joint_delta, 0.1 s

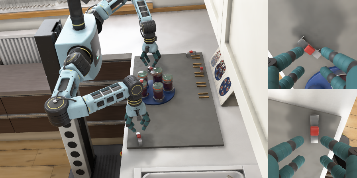R joints 117 102 -118 131 -95 92 16, 328 -384 82, 0 0 -100, -97 -24 -1, 25, tips 19 -21 131, 19 21 131, -19 21 131, -19 -21 131. L joints 119 40 -123 123 -77 68 52, 382 127 86, 0 0 -100, 93 -37 0, 26, tips 18 21 131, 19 -22 132, -19 -21 131, -19 21 131. Torso joints 729. Base. Camera 456 -1433 1064, -10 80 -59, 99 5 -9

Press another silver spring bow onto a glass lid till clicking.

R500500500500500500500501t500500500i500500500m500500500r500501500 L510489488495509489604499t500500500i500500499m500499500r500501500 B500500500
